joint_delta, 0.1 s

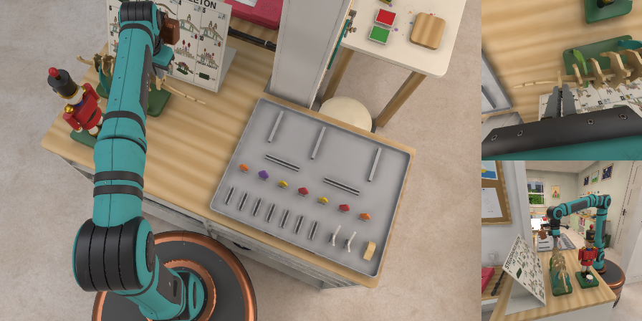R joints -26 2 100 0 78 25, 613 267 201, 0 0 -100, -2 100 0, 5. Base. Camera 136 -189 1146, 32 13 -94, 39 -92 1

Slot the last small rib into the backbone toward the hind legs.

R500500503500495500495
